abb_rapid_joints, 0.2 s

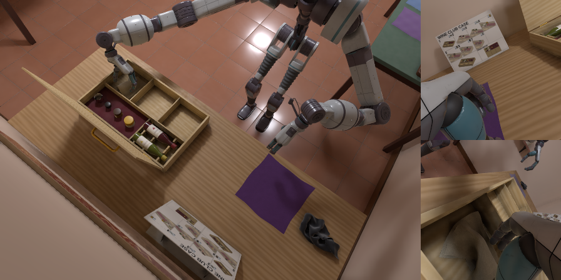R joints 80 40 -16 31 77 -96 -131, 828 -600 878, 40 6 -92, -17 99 -1, 91, tips 21 2 153, 30 113 154, 6 113 154. L joints 49 54 -25 124 45 -81 45, 649 264 974, 0 -14 -99, -100 1 0, 50, tips 21 -23 153, 30 -93 155, 6 -93 154. Torso joints 481. Base. Camera 1326 247 2197, -36 -18 -91, -60 80 8
T_ROB_R: MoveAbsJ [80.0,40.1,-16.3,31.4,77.3,-95.8,-131.3], vmax, fine, tool0;
T_ROB_R: g_MoveTo 91.0;
T_ROB_R: Set_thumb [21.2,2.0,153.1];
T_ROB_R: Set_index [29.9,113.4,154.3];
T_ROB_R: Set_middle [5.9,113.4,154.4];
T_ROB_L: MoveAbsJ [49.3,53.7,-24.8,124.1,45.1,-80.7,44.9], vmax, fine, tool0;
T_ROB_L: g_MoveTo 49.9;
T_ROB_L: Set_thumb [21.5,-22.9,153.0];
T_ROB_L: Set_index [29.7,-93.3,154.7];
T_ROB_L: Set_middle [5.9,-93.1,154.2];
Set_torso [480.8];
Set_base [0.0,0.0,0.0];

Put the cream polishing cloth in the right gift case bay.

T_ROB_R: MoveAbsJ [78.6,40.9,-15.6,34.2,78.6,-94.7,-128.1], vmax, fine, tool0;
T_ROB_R: g_MoveTo 84.4;
T_ROB_R: Set_thumb [21.2,5.5,153.1];
T_ROB_R: Set_index [29.9,110.5,154.3];
T_ROB_R: Set_middle [6.0,112.5,154.4];
T_ROB_L: MoveAbsJ [49.4,53.7,-24.8,124.2,45.2,-80.8,44.9], vmax, fine, tool0;
T_ROB_L: g_MoveTo 49.5;
T_ROB_L: Set_thumb [21.4,-23.0,153.0];
T_ROB_L: Set_index [29.7,-93.4,154.7];
T_ROB_L: Set_middle [5.9,-93.5,154.2];
Set_torso [479.7];
Set_base [-0.1,-0.1,0.0];
